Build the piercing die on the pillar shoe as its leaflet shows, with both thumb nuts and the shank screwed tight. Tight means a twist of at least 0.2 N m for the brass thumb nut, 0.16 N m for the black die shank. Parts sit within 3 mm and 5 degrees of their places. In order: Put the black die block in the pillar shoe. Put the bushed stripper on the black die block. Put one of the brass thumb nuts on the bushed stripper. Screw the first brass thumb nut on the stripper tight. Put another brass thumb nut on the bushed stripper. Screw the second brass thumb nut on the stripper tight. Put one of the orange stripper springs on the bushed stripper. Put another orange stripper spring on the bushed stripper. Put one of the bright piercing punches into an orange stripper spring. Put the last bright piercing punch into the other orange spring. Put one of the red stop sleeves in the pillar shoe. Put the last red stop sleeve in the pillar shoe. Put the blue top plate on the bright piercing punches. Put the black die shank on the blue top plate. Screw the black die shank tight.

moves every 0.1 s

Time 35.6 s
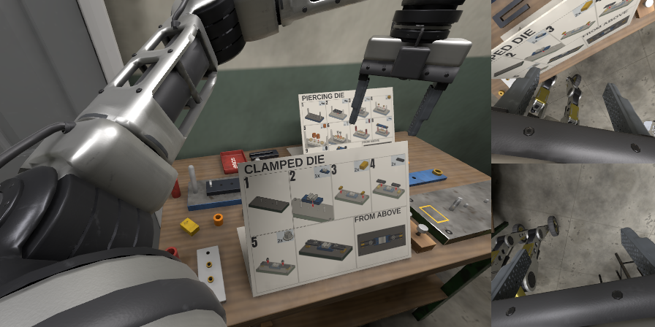C536 R620542180500600499561500420110e588519237 L556542335500600499586500450078e487505342 E552536

B500500499
B500500491
B500500478
R500500499 B500500462
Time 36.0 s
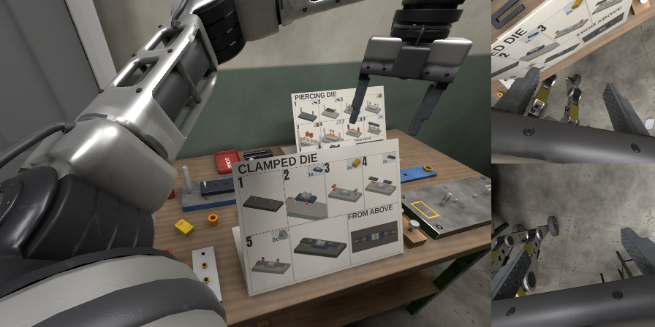C536 R620542180500600499561499420110e588519238 L556541335500600499586500450078e485505342 E552536

L501499499 B500500448
R500500498 B500500437
L501500499 B500500431
L501500499 B500500430
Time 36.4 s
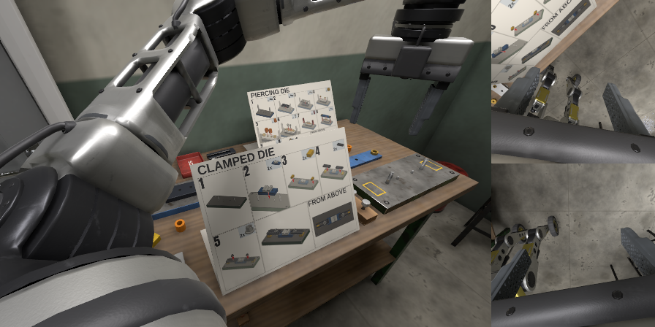C536 R620542180500600499561500420110e588519239 L556541335500600499586500450078e484505342 E552536

B500500432
B500500438
B500500449
L499500500 B500500462
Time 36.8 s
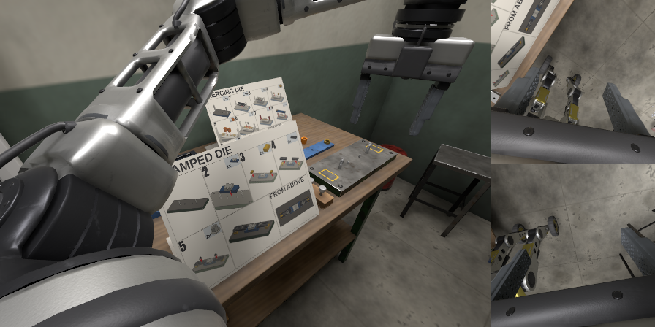C536 R620542180500600500561500420110e588518238 L556541335500600499586500450078e485505342 E552536

B500500478
R500500502 L499500501 B502500492
L498500502 B508500500
B519500501
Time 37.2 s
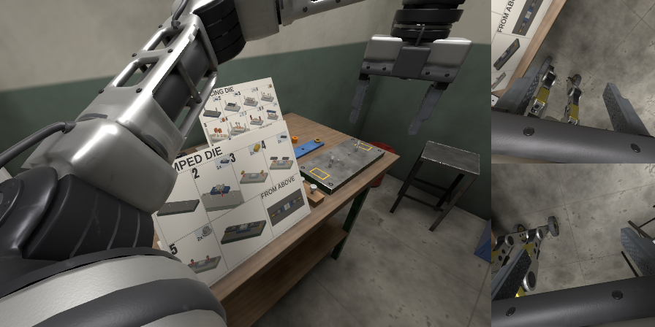C536 R620542180500600500560500420110e588519236 L556541335500600500586500450078e487505342 E552536

B532500500
L503501501 B543500499
B551500499
R501500501 B557500499
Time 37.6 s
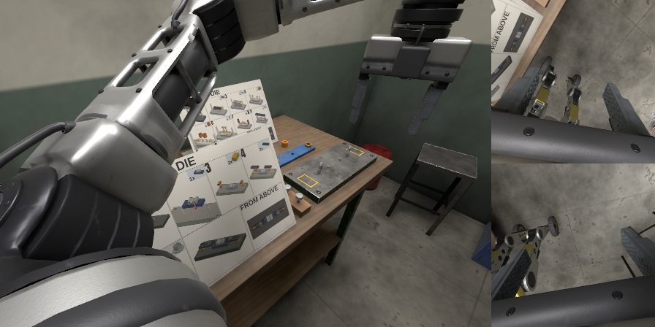C536 R620542180500600499561500420110e586519235 L556541335500600499586500450078e484505340 E552536

B562500499
B566500499
B567500499
B565500499
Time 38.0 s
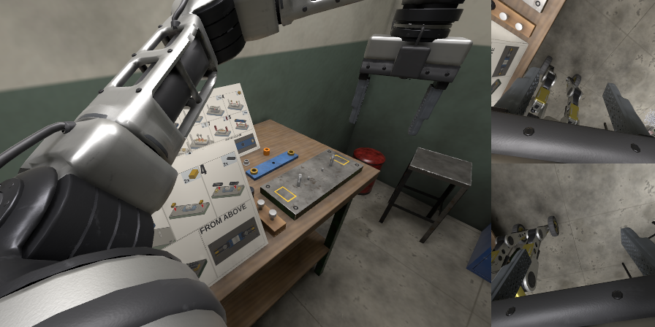C536 R620542180500600499561500420110e585519234 L556541335500600499586500450078e484505339 E552536

B561500500
B556500500
B549500499
B539500499
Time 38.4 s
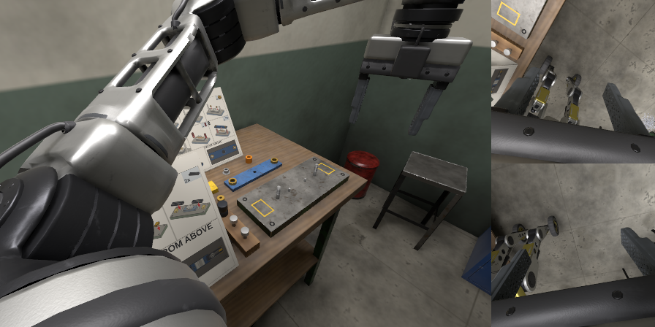C536 R620542180500600499561500420110e586519235 L556542335500600499586500450078e484505340 E552536

B529500500
B518500500
B507500501
B500500505
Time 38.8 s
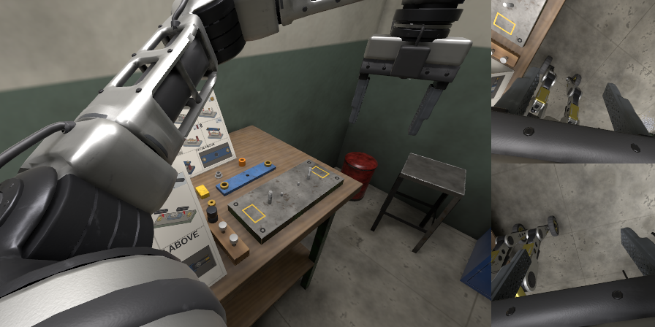C536 R620542180500600499561500420110e588519236 L556541335500600499586500450078e487505342 E552536

B499500514
B500500524
R501500502 L500501502 B500500534
B500500542
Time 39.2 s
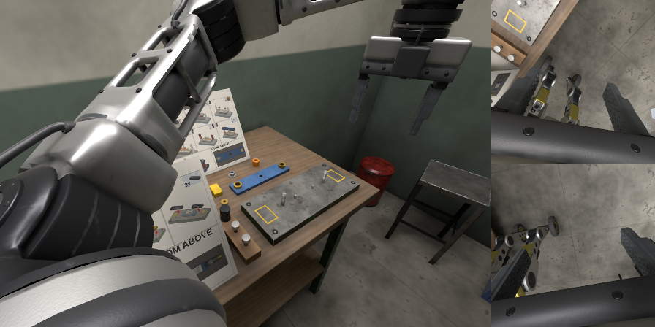C536 R620542180500600499561500420110e588519235 L556541335500600499586500450078e488505342 E552536

R499499501 B501500550
L499500500 B501500558
B500500565
R500500501 L499500501500499500500 B500500570
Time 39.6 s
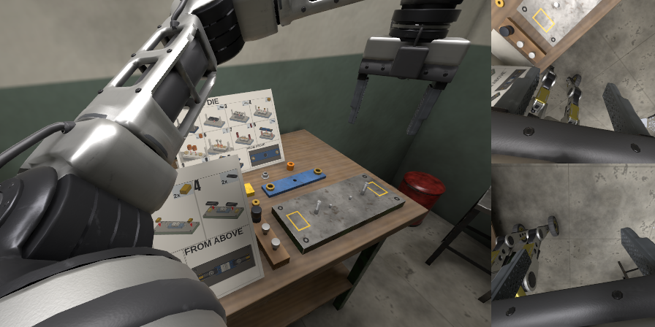C536 R620542181500600499561500420110e588519234 L556542335500600499587500450078e489505342 E552536

B500500574
B500500578
B500500581
R500500500 B500500582
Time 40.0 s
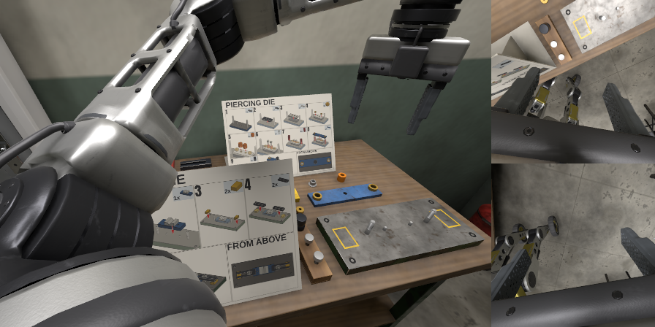C536 R620542181500600499561500420110e588519234 L556541335500600499587500451078e490505342 E552536

B500500582
R500500500 B500500580
B500500578
B500500575
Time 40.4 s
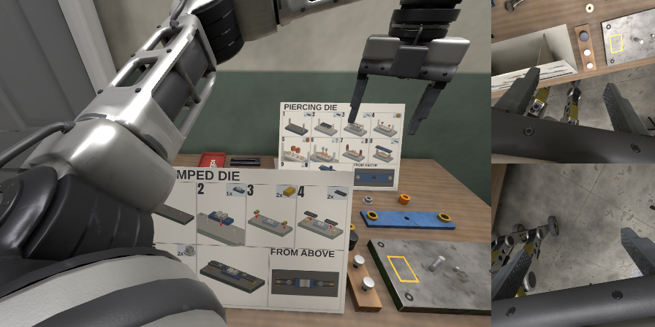C536 R620542181500600499561500420110e588519234 L556541335500600499587500450078e489505342 E552536

B500500570
B500500564
B500500558
R500500499 B500500551
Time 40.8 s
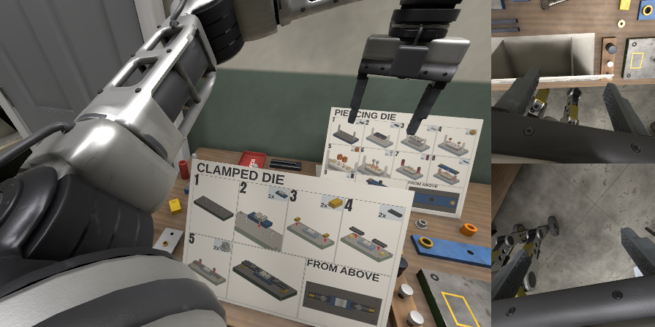C536 R620542181500600499561500420110e588519235 L556541335500600499587500450078e488505342 E552536

B500500543
R500500499 L501500499 B500500534
B500500524
R500500499 B500500515
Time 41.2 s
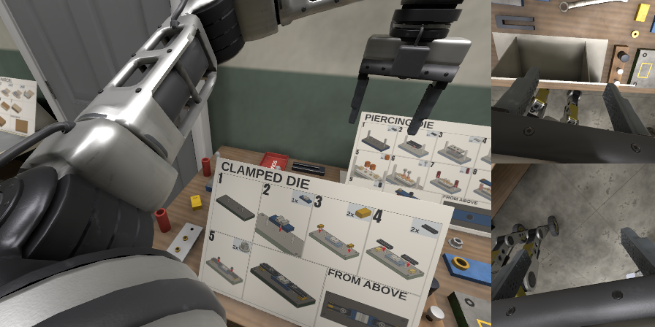C536 R620542181500600499561500420110e588519236 L556541335500600499587500450078e487505342 E552536

R500500498 L501500499
hold
hold
hold
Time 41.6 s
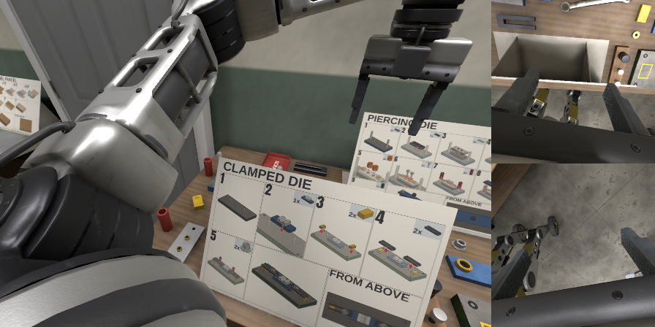C536 R620542180500600499561500420110e588519237 L556541335500600499587500450078e487505342 E552536

L500500501500501500500
hold
hold
hold
B500500505
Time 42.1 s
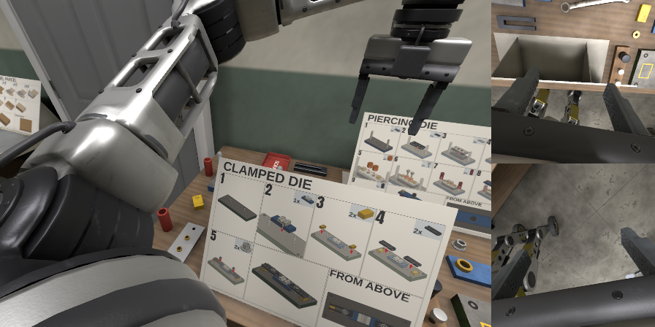C536 R620542180500600499561500420110e588519237 L556541335500600499586500450078e487505342 E552536

B500500519
R500500501 L499500501 B500500537
B500500552
R500499502 B500500561
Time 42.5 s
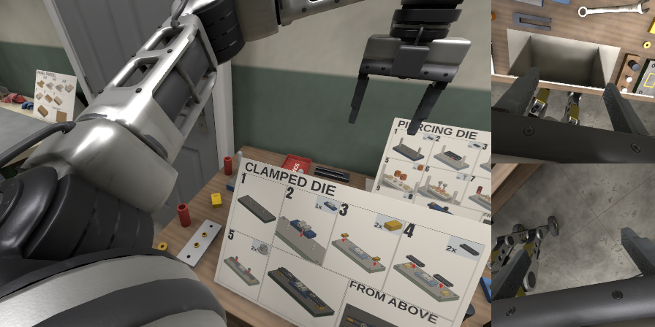C536 R620542181500600499561500420110e588519234 L556541335500600499586500450078e489505342 E552536

L499500500 B500500563
R500500500 B500500558
B500500547
B500500531
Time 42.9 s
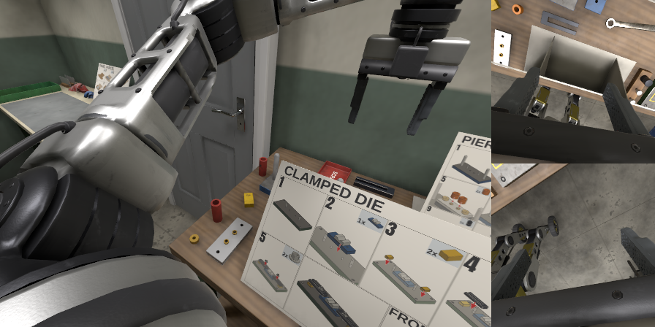C536 R620542181500600499561499420110e588519235 L556541335500600499586500450078e488505342 E552536

L501500499 B500500514
R500500498 L502500499
hold
R500500499
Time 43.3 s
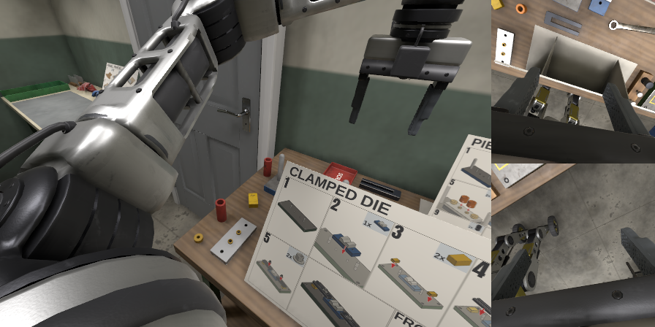C536 R620542180500600499561500420110e588519237 L556541335500600499586500450078e487505342 E552536

hold
hold
hold
L495502500
L488504500
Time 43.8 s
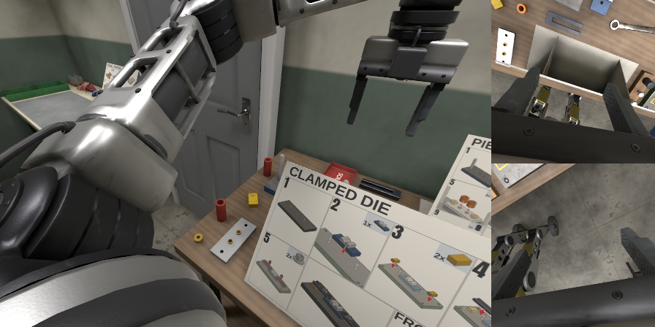C536 R620542180500600499561500420110e588519237 L554542335500600499586500450078e486505342 E552536

L478506500500501500500
L468508499
L458510499500501500500
L452510499500502500500
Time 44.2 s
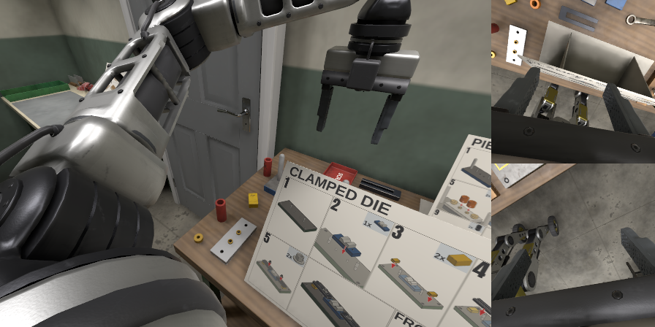C536 R620542180500600499561500420110e588519236 L542545335500600500586500449078e473508346 E552536

L450511499
L449514499499501501500
L450518499499502501500e452518499
L453522498e452521496
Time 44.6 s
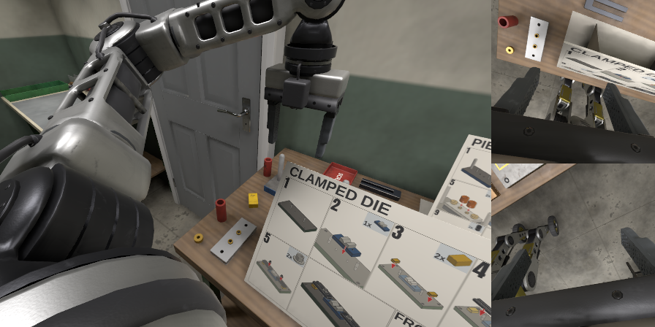C536 R620542180500600499561500420110e588519236 L518553335500600500584499446078e453516348 E552536

L456527497500502500500e455522492
L459533497500502501500e457526490
L464538498500502501500
L469543499
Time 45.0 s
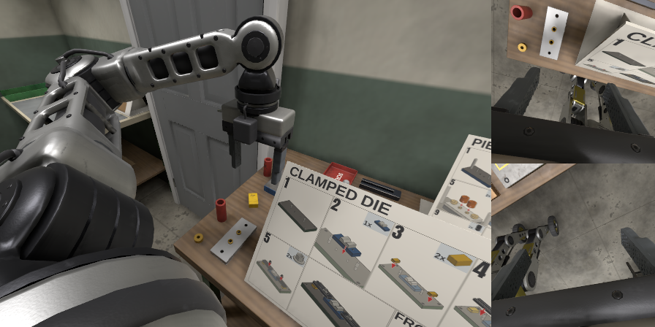C536 R620542180500600499561500420110e588519236 L502567334500600500583500444078e434527344 E552536

L474547499500501500500
L478548499500502500500
L480548499
L482547499500502500500
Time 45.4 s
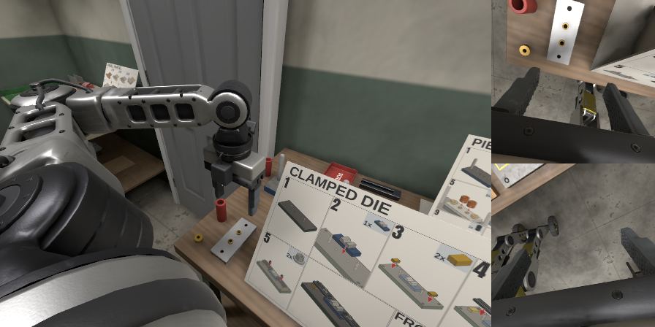C536 R620542180500600499561500420110e588518236 L492588334500600500582500442078e421536337 E552536

L484547500
L486547500500501500500
L487543499500501500500
L488537498e494503494
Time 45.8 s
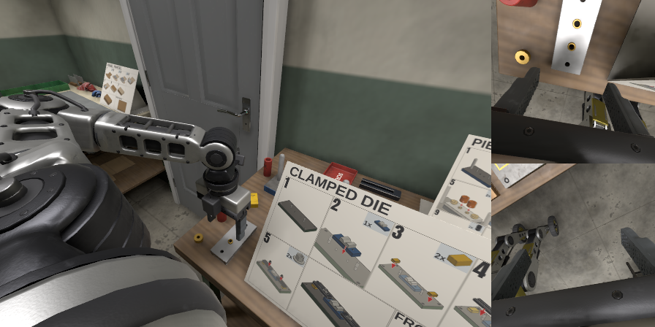C536 R620542180500600499561500420110e588518236 L486608333500600499580500440078e416538332 E552536

L491526499500501500500e496504495
L495515500
L498506500
hold
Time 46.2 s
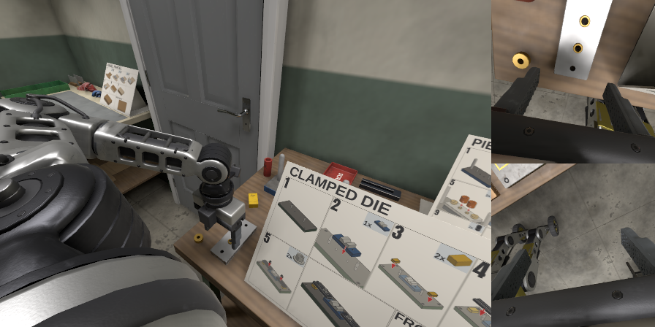C536 R620542180500600499560500420110e588519237 L484614333500600499580500440078e415539331 E552536

hold
hold
L503501503500500500491
L507504507
L510509513
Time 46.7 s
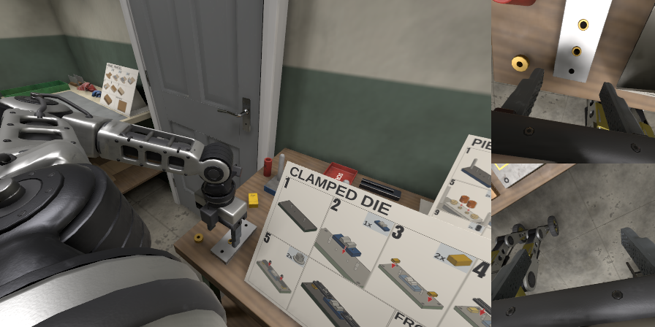C536 R620542180500600499561500420110e588519237 L485614334500600499580500440069e416538333 E552536

L512513517501500500500
L513519518
L511524517
L507525511
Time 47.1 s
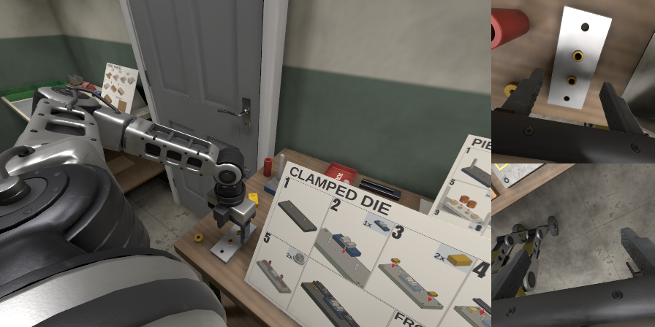C536 R620542180500600499561500420110e588519237 L491622342500600500580500440069e425537340 E552536

L503522504
L501516500
L501511501
L500506500
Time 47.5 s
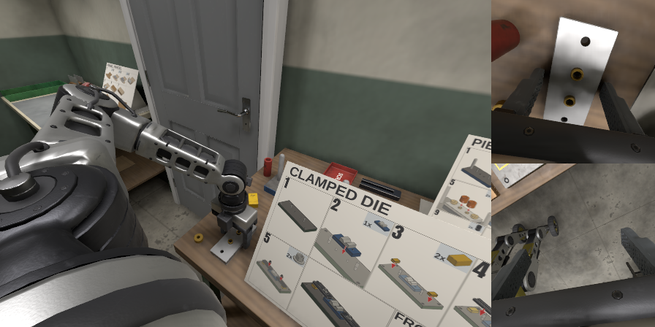C536 R620542180500600499561500420110e588519237 L491630343500600500580500440069e430537342 E552536

L500502500
hold
L500500500500500500460
L500500500500500500460
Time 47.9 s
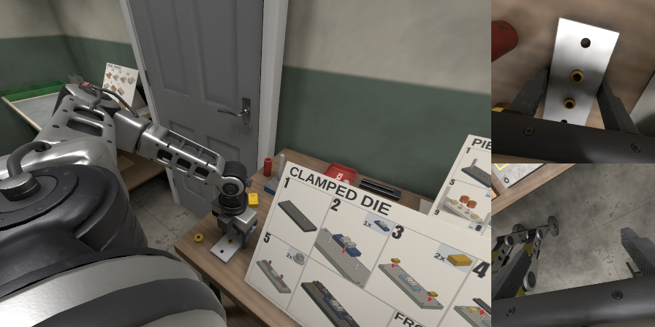C536 R620542180500600499561500420110e588519237 L492630343500600500580500440055e430538342 E552536

L500500500500500500460
L500500500500500500490
L500500500500500500490
L500500500500500500490
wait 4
L500495500
L500488501
L502475501500501500500
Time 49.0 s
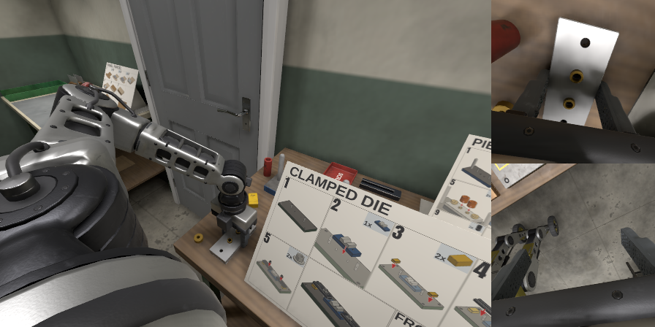C536 R620542180500600499561500420110e588519236 L491629343500600500580500440056e429537341 E552536

L502465499500503500500
L502459499500508500500
L501460500500514500500
L501465500500517500500
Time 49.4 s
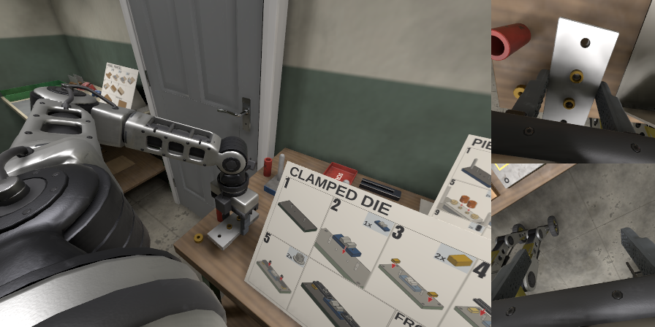C536 R620542180500600499561500420110e588519236 L492613343500600500572500431056e423537338 E552536

L500470500500518500500
L500470500500518500500
L501470499500518500500
L502471500500518500500
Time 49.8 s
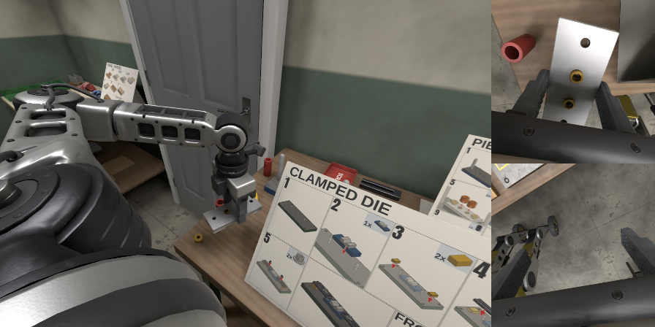C536 R620542180500600499561500420110e588519236 L492601343500600500551500414056e421536336 E552536

L504474503500518500500
L507477507500517499500
L510481508500517500500
L512485510501518500500
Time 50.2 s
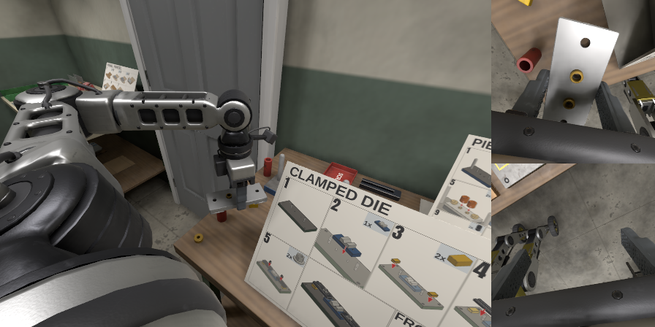C536 R620542180500600499561500420110e588519236 L494592345500600499526500404056e423535338 E552536

L515488512501518500500
L517491514500518500500
L519494516500518500500
L521497518500517500500
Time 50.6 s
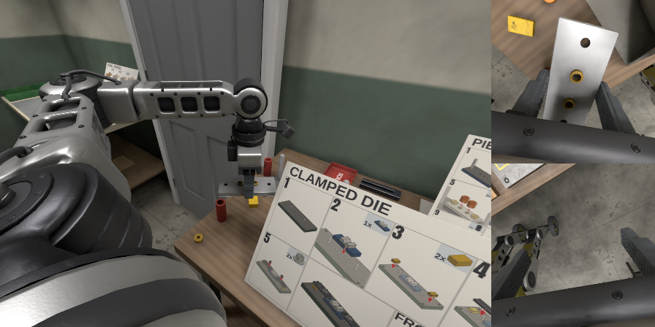C536 R620542180500600499561500420110e588519236 L501589351500600500499500400056e430533342 E552536

L523498519500517500500
L523499519501518500500
L522499518501518499500e524493509
L521498517500518499500e523493508
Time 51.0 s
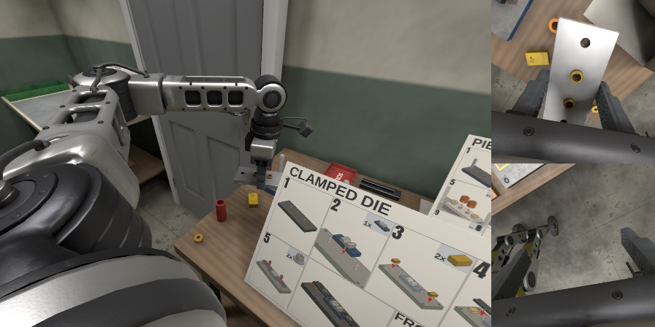C536 R620542180500600499560500420110e588519236 L511590359500600500473500404056e440531347 E552536

L521498517500518500500e523493507
L520499516501518500500
L518499515501517500500
L514502511500515500500
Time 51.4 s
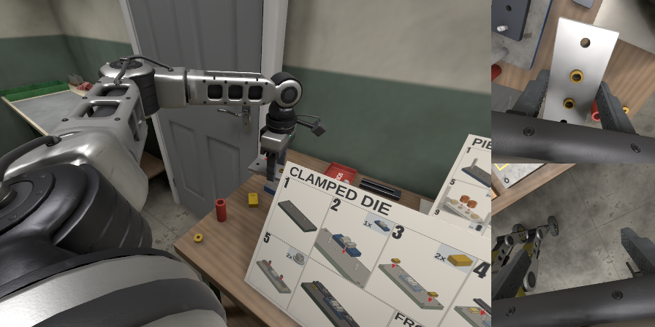C536 R620542180500600499561500420110e588518236 L520590366500600500448500415056e450529349 E552536

L510504508500513500500
L506504504501510499500
L503503501501506499500
L500501500
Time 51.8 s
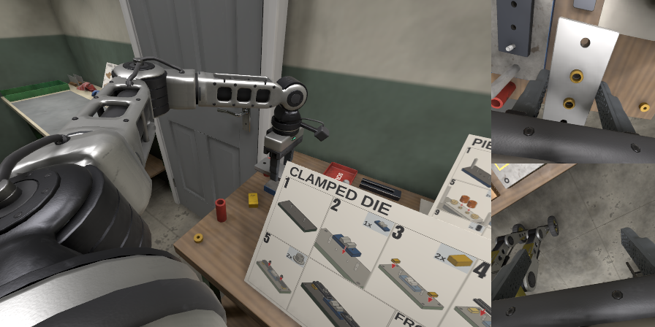C536 R620542180500600499561500420110e588519236 L523593369500600500436501424056e453530350 E552536

L500499500
L500498500500500500500
L500497499
hold
hold
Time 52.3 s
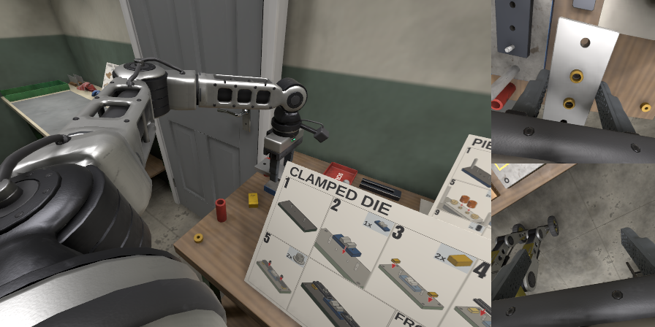C536 R620542180500600499561500420110e588519236 L523593369500600500435500424056e453530350 E552536

hold
L500496499
hold
hold
hold
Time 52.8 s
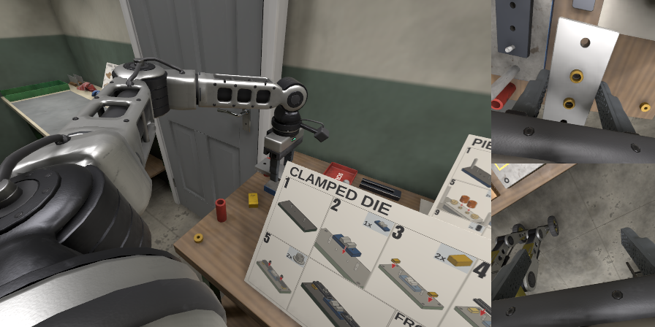C536 R620542180500600499561500420110e588519236 L523593368500600500435500424056e453530350 E552536

L505499502
L511500505
L520503509
L528506514
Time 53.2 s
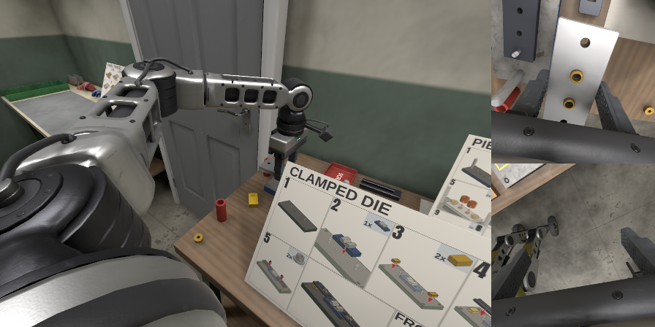C536 R620542180500600499561500420110e588519236 L528594371500600500435500424056e459530351 E552536

L536509520500500501500e544501501
L540511523e554504499
L539513522e552508495
L533517519e546512492
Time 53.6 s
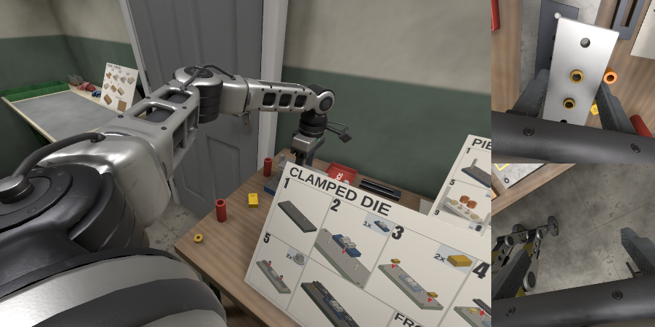C536 R620542180500600499561500420110e588519236 L544600379499600499435499424056e479533350 E552536

L522521514e536515492
L512523508e521514493
L504519504
L500512501
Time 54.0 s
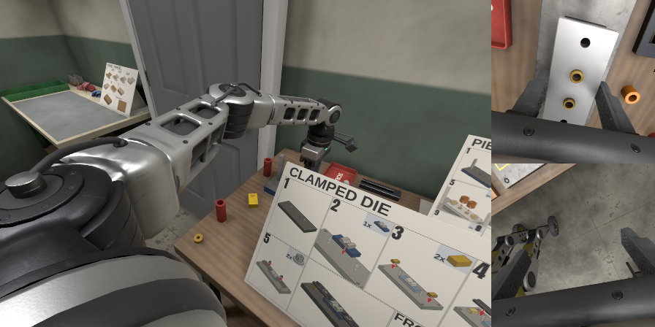C536 R620542180500600499560500420110e588519236 L550611384500600500435499424056e491539347 E552536

L499504500
hold
hold
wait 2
L500499499
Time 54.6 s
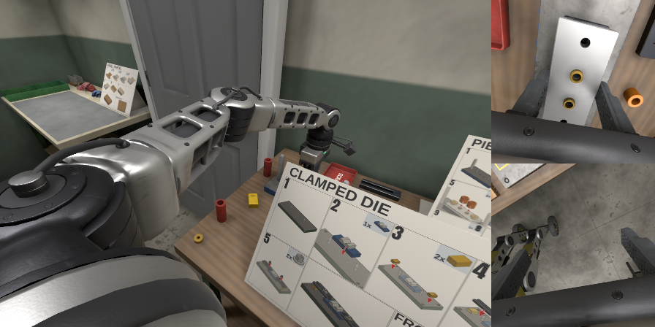C536 R620542180500600499561500420110e588519236 L550612384500600500435500424056e491540347 E552536

L500502499
L500503499
L500503499
L500502499
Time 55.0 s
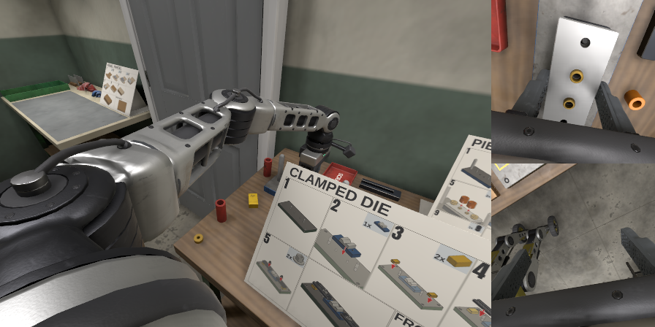C536 R620542180500600499561500420110e588519236 L550614383500600500435500424056e491541347 E552536

L499503499
L499504499
hold
hold
L499502498
